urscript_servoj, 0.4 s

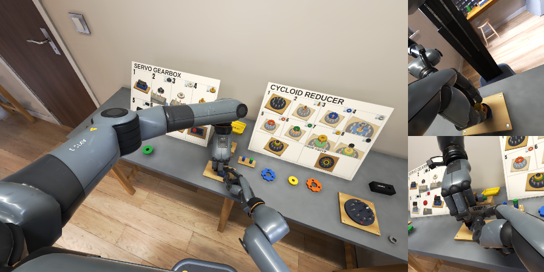R joints -22 22 -39 112 -5 -17 76, 419 -17 39, 20 80 -57, 97 -22 3, 0, tips 35 77 94, 29 110 121, 6 40 65, -13 38 59. L joints 67 20 -75 65 105 -95 -118, 494 13 62, 0 0 -100, 99 11 0, 15, tips 17 -29 124, 25 -60 124, 6 -61 124, -14 -43 57. Torso joints 721. Base. Camera 125 10 671, 63 9 -77, 14 -99 0
servoj([-0.3906, 0.3806, -0.6833, 1.9593, -0.0958, -0.3003, 1.3185]) # right
rq_move(255) # right
set_thumb([0.035, 0.077, 0.094]) # right
set_index([0.029, 0.110, 0.121]) # right
set_middle([0.006, 0.040, 0.065]) # right
set_ring([-0.013, 0.038, 0.059]) # right
servoj([1.1699, 0.3492, -1.3028, 1.1290, 1.8387, -1.6609, -2.0626]) # left
rq_move(216) # left
set_thumb([0.017, -0.029, 0.124]) # left
set_index([0.025, -0.060, 0.124]) # left
set_middle([0.006, -0.061, 0.124]) # left
set_ring([-0.014, -0.043, 0.057]) # left
set_torso([0.721])
set_base([0.000, 0.000, 0.0000])

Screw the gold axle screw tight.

servoj([-0.3770, 0.3927, -0.6904, 1.9583, -0.0753, -0.3329, 1.3295]) # right
set_index([0.030, 0.103, 0.123]) # right
servoj([1.0826, 0.5793, -1.2420, 1.4006, 1.8910, -1.3240, -1.5208]) # left
rq_move(183) # left
set_thumb([0.017, -0.023, 0.123]) # left
set_index([0.026, -0.068, 0.125]) # left
set_middle([0.006, -0.069, 0.124]) # left
set_ring([-0.014, -0.042, 0.060]) # left
set_torso([0.720])
set_base([0.000, 0.000, -0.0002])
